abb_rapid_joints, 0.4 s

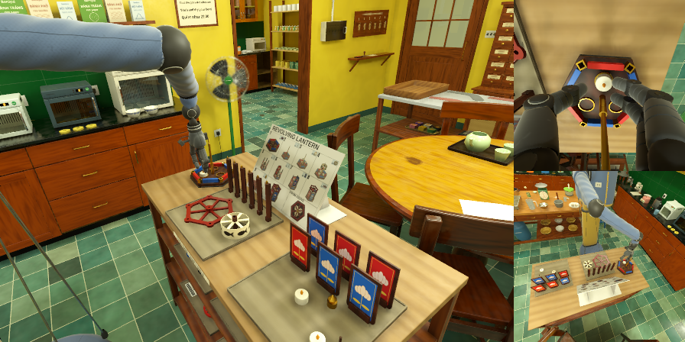R joints 85 6 -114 72 -64 -1 75, 840 83 79, 6 -1 -100, 12 99 0, 41, tips 0 -32 176, 15 31 178, -15 31 178. Torso joints 898. Base. Camera 307 -1088 679, 52 72 -45, 80 -60 -5
MoveAbsJ [84.9,5.6,-114.1,72.2,-64.2,-1.0,75.0], vmax, fine, tool0;
g_MoveTo 41.0;
Set_thumb [0.0,-32.3,176.2];
Set_index [15.2,30.9,177.8];
Set_middle [-15.2,31.5,178.2];
Set_torso [898.5];
Set_base [0.0,0.0,0.0];

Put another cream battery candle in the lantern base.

MoveAbsJ [89.4,15.5,-112.7,83.7,-66.5,-1.4,75.1], vmax, fine, tool0;
g_MoveTo 43.5;
Set_thumb [0.0,-33.3,176.2];
Set_index [15.2,31.8,177.8];
Set_middle [-15.2,32.5,178.2];
Set_torso [900.1];
